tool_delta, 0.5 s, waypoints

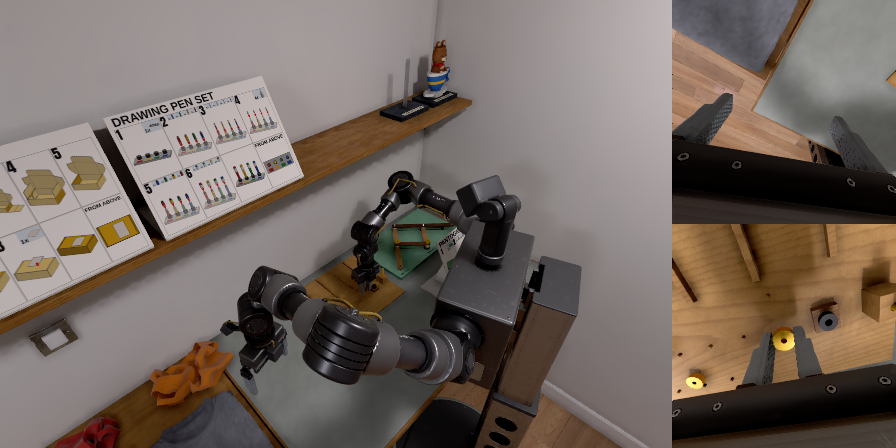R 75 1151 1107, 0 100 0, 78 0 62, 22. L -197 840 545, 0 100 0, 49 0 87, 110. Base. Camera 1201, -2 59 80, 100 4 0

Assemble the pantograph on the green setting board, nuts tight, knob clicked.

R508512456500500500478 L500500500500500500500 B500500500
